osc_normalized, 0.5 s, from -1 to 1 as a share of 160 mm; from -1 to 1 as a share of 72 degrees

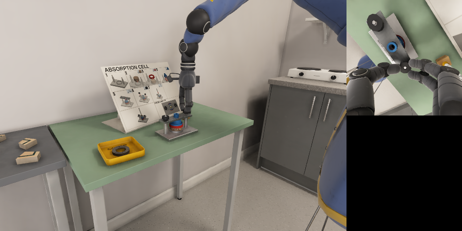R 677 -28 87, 0 0 -100, 70 -71 0, 17, tips 0 -20 158, 15 19 160, -15 20 161. Base. Camera 169 646 359, 62 -71 -33, -75 -66 1

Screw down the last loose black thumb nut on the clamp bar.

[0.010, 0.006, -0.006, 0.001, 0.001, -0.728, 0.97, 0.000, -0.024, 0.014, 0.000, 0.019, 0.008, 0.000, 0.020, 0.015, 0.000, 0.000, 0.000]
